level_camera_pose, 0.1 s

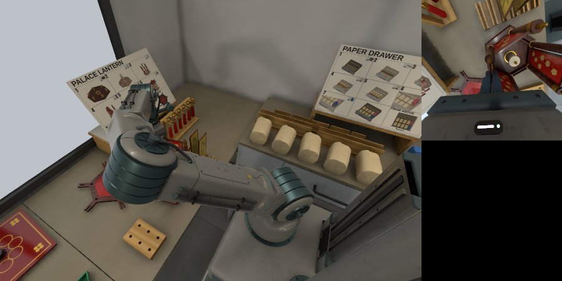R -208 549 533, 0 100 0, 71 0 -71, 3. Base. Camera 1525, 1 70 72, 100 -1 0
R448637383500600500571500429003 B500500500

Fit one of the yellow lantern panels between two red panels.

R448638383500600500571500429000
